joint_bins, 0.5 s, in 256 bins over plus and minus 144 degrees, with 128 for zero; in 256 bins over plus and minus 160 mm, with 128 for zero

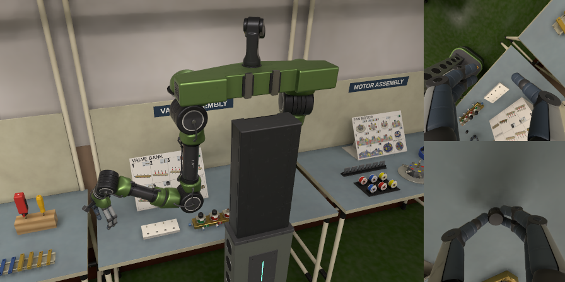R joints 15 18 51 44 -60 93, 570 -283 861, 1 0 -100, -61 -79 0, 18, tips 0 -17 145, 12 18 147, -12 18 146. L joints 93 -4 127 33 -97 134, 123 581 1138, 0 0 -100, 82 57 0, 60, tips 0 39 145, 12 -38 146, -12 -38 147. Torso joints 843. Base. Camera -1059 483 2111, 84 -26 -48, -30 -95 0

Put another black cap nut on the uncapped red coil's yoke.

123 116 152 126 108 116 6 128 132 126 128 125 127 128 124 126 128 128 128 128 128 128 122 128 128 128 128 128 128 128 128 128 128 128 128 128
